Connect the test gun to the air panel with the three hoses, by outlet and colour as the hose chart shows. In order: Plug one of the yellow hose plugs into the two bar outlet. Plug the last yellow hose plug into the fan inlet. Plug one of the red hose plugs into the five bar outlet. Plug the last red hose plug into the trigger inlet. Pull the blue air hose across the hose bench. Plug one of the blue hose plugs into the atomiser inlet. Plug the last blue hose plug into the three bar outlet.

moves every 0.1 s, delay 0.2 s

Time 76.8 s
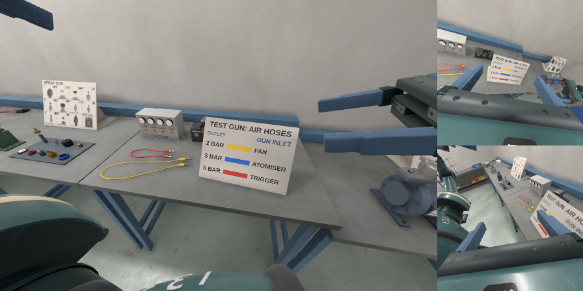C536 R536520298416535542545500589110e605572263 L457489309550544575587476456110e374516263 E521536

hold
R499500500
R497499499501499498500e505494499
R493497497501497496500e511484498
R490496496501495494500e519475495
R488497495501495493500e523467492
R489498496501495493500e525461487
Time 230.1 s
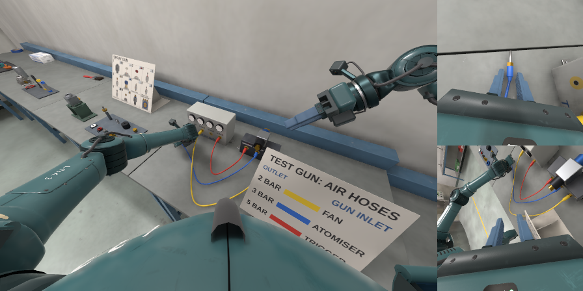C547 R547558328428568517566558548029e630532260 L445639393456574550575500567026e430568310 E503547

hold
hold
hold
hold
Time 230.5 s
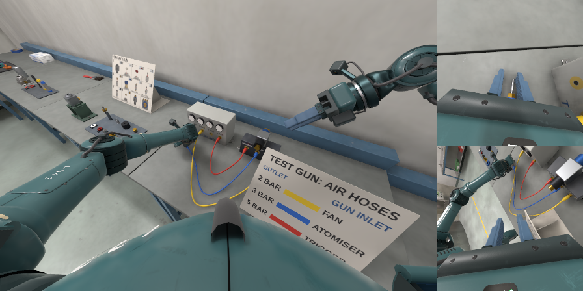C547 R547558328428568517566558548029e630532260 L445639393456574550575500567026e430568310 E503547

L498501501
L497501501501500501474
hold
L498501501
hold
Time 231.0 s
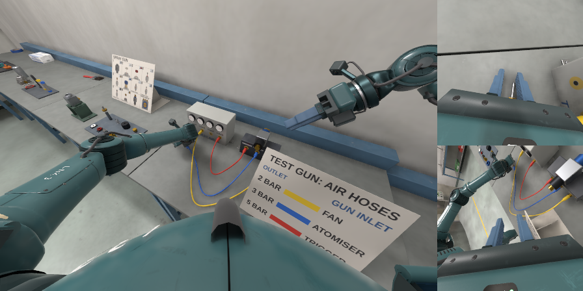C547 R547558328428568516566558548029e630532260 L445639393456574550575500566021e429568310 E503547

hold
hold
hold
hold
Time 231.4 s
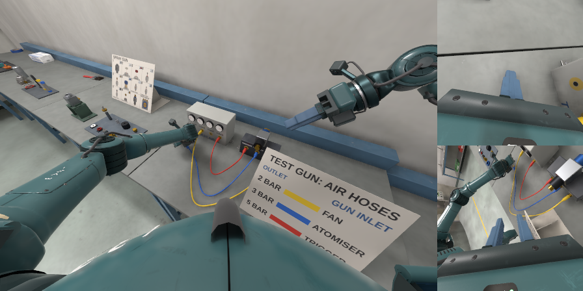C547 R547558328428568516566558548029e630532260 L445639393455574551575500566000e430568310 E503547

L498501500499500500526
hold
hold
L501501501
hold
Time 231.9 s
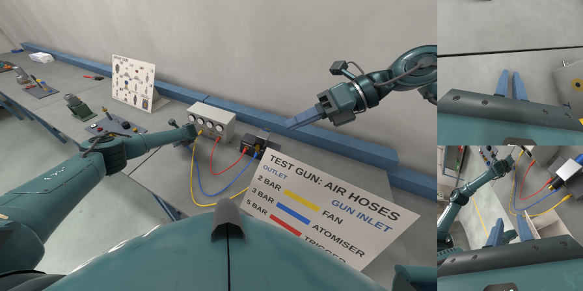C547 R547558328428568517566558548029e630532260 L444639393455574550575501567015e429568310 E503547

hold
hold
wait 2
L505491497
L510482492501500500500
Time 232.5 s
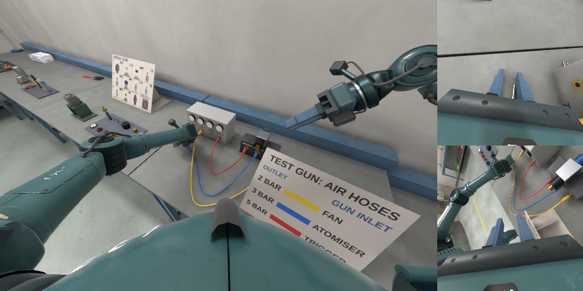C547 R547558328428568517566558548029e630532260 L444639393455574550575500567026e429568310 E503547

L517475486502498500500
L524476480502497501508
L531480478503496501500e507489506
L531486478503495502500e514490507
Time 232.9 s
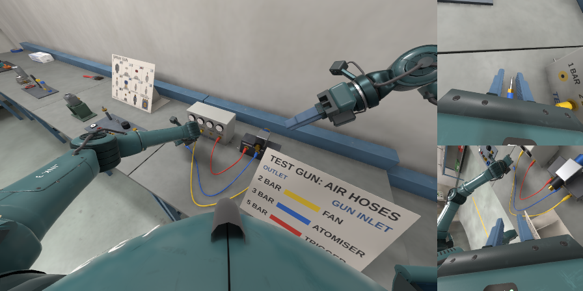C547 R547558328428568516566558548029e630532260 L450631388454573551574499568027e426565310 E503547

L524492483501496502500e515495505
L514498490500497502500
L506500496
L503501498
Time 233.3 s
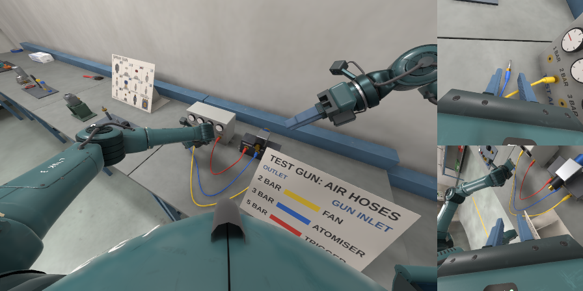C547 R547558328428568516566558548029e630532260 L461626380450570550570499571034e430562312 E503547

L502501499
hold
hold
hold
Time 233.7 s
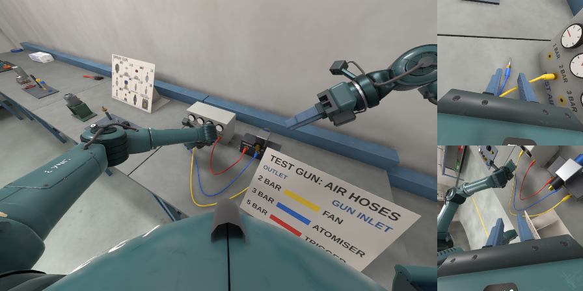C547 R547558328428568516566558548029e630532260 L462626379449570550569500572034e432562312 E503547

hold
L495506504500502501494
L491513508501503501500
L490518507501503501500e500503499
L494519504e504501500
L497516502e506502500
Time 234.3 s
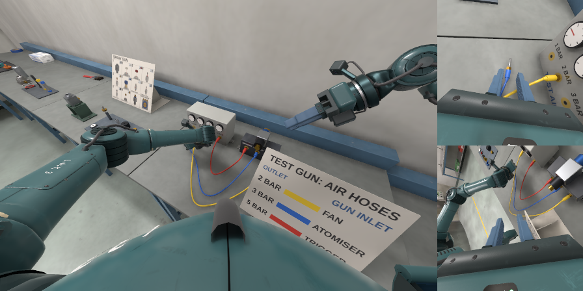C547 R547558328428568516566558548029e630532260 L460629381449569551571500571028e432563312 E503547

L499513501
L500510501
L500509500
L500506500
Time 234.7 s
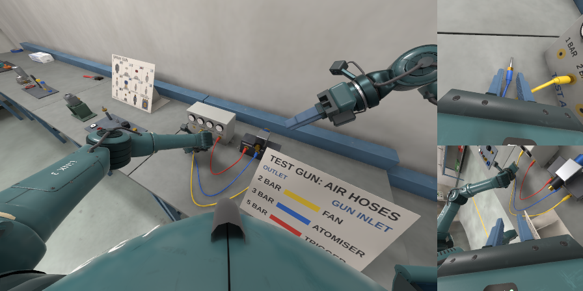C547 R547558328428568516566558548029e630532260 L458636382450569552572500570028e434565312 E503547

hold
hold
hold
L500500500500500500472
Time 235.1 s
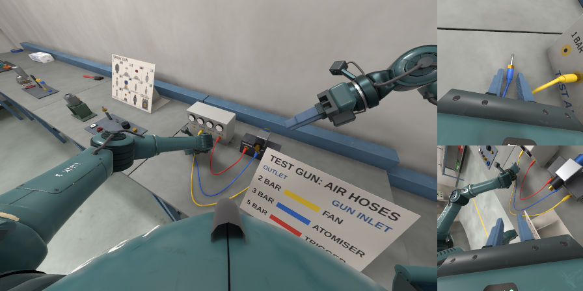C547 R547558328428568516566558548029e630532260 L458638382450569552572500570028e435566311 E503547

hold
hold
hold
hold
hold
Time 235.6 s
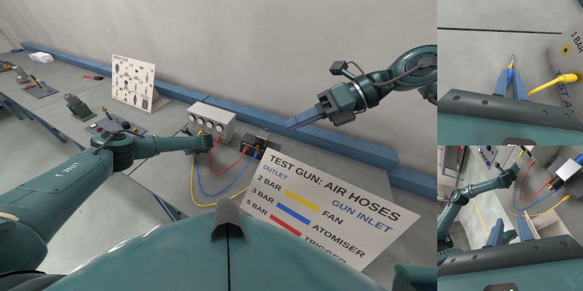C547 R547558328428568516566558548029e630532260 L458638382450569552572500570013e435566311 E503547

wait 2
L500488500500502500500
L500476500499504500500
L501473500498509499500
L502479498497514499500
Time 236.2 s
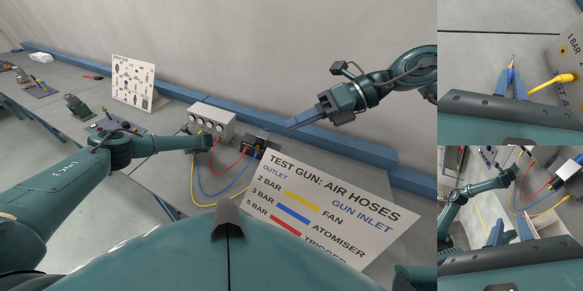C547 R547558328428568516566558548029e630532259 L458635382451569553573500568013e434565312 E503547

L503483497497518499500
L504485497498519500500
L505487497498518500500
L505488496498518500500
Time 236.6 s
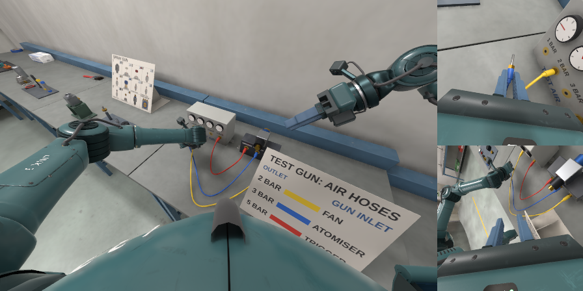C547 R547558328428568516566558548029e630532260 L460626381464572560586501551013e423558312 E503547

L505489496498518500500
L505490496499518501500
L505491496499519501500e482486495
L506492496499519501500
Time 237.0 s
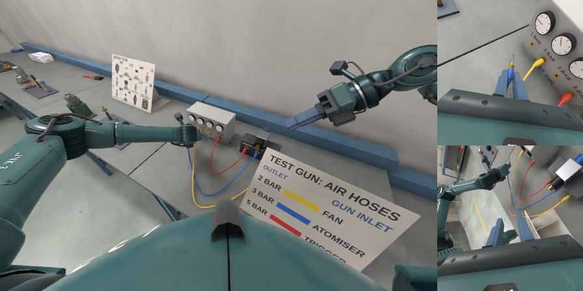C547 R547558328428568516566558548029e630532260 L462621380480573566596502526013e413553310 E503547

L506492496500518501500
L506493496500518500500
L506493496500518500500
L507494496501519501500
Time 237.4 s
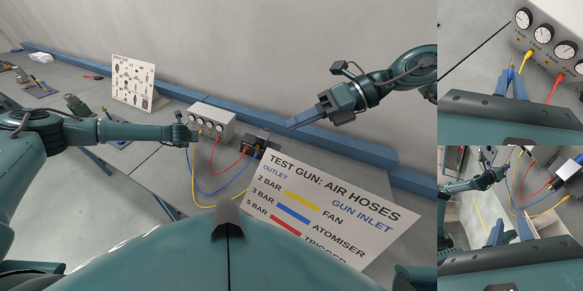C547 R547558328428568516566558548029e630532260 L464617378498573569600504499013e406548308 E503547

L508495496501519501500
L507495496501518500500
L508496496501518500500e491491495
L511499496502518500500e496493498
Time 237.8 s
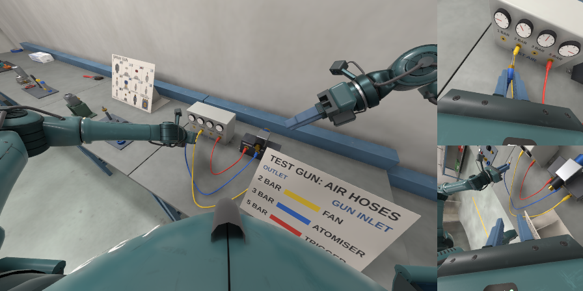C547 R547558328428568516566558548029e630532260 L467615377516572568596505472013e400545305 E503547

L518507500502513500500e506500504
L524517504501508499500e517510510
L523524509500504500500
L516524512
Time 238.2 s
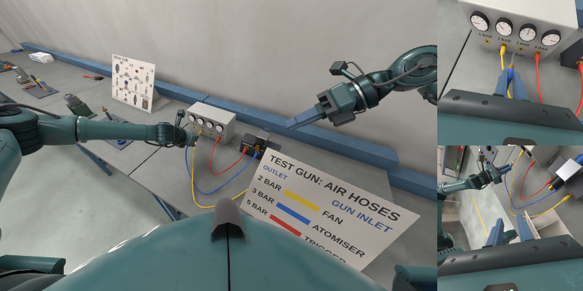C547 R547558328428568516566558548029e630532260 L474616376530570564588506452013e399543305 E503547

L510521512
L506516510
L503509506
L501504503
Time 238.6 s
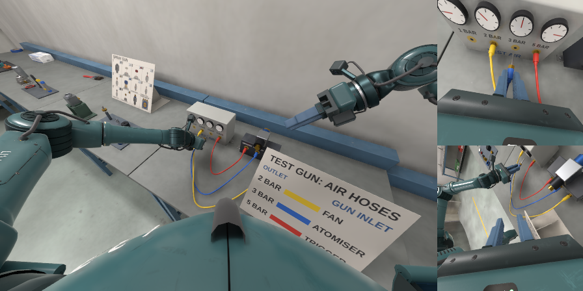C547 R547558328428568516566558548029e630532260 L480626381532570563587506450013e408550309 E503547

hold
hold
hold
hold
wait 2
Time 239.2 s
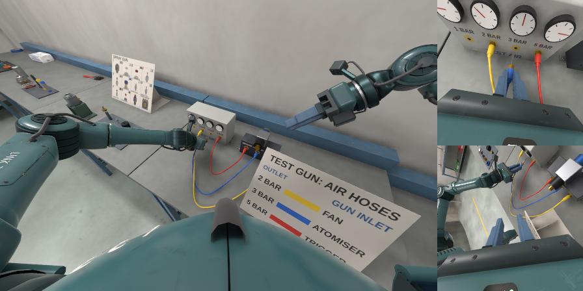C547 R547558328428568516566558548029e630532260 L480627382532570564587506450013e410552309 E503547

hold
L503499502
L506499505
L507499507
L504499507
L503499506
L503500505
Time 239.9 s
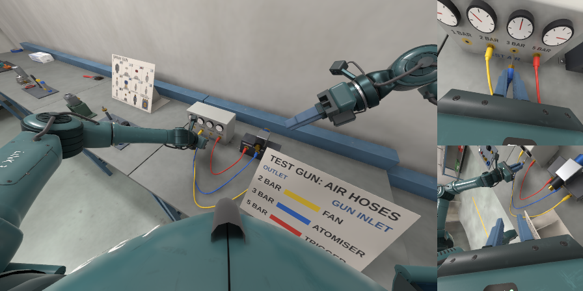C547 R547558328428568516566558548029e630532260 L482627384532570564587506450013e412551310 E503547

L503500505
L502500505
hold
hold
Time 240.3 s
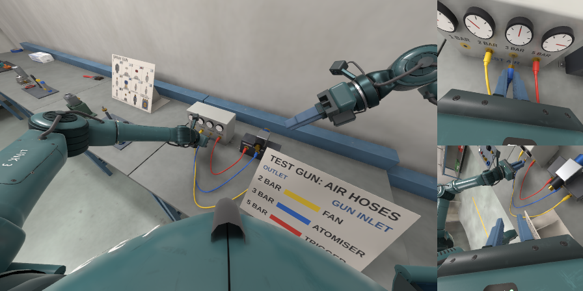C547 R547558328428568516566558548029e630532260 L484627386532570564587506450013e415551311 E503547

L500500500
hold
L501500501e502497501
L503500505e505496502
L505499509e510497504
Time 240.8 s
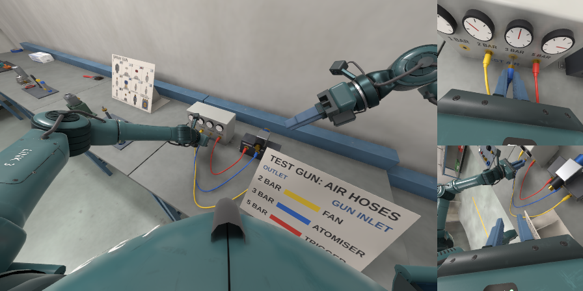C547 R547558328428568516566558548029e630532260 L484627387532570564587506450013e415551312 E503547

L506499511e513498505
L508499513
L506499511
L506499512
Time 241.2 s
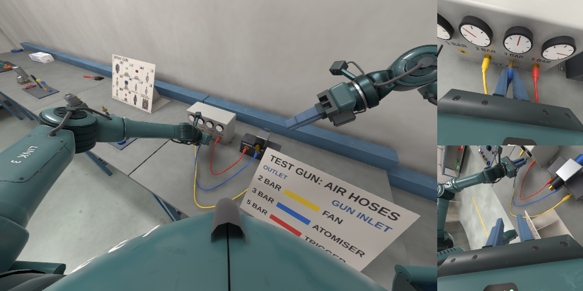C547 R547558328428568517566558548029e630532260 L486628389532571563587506450013e419550313 E503547

L507499511
L508498511
L508497510
L507495510
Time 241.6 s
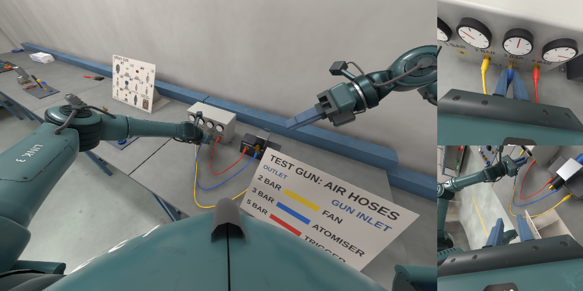C547 R547558328428568517566558548029e630532260 L486628391531572562587506450013e422550315 E503547

L506495511
L505496511
L505497510
L506498510
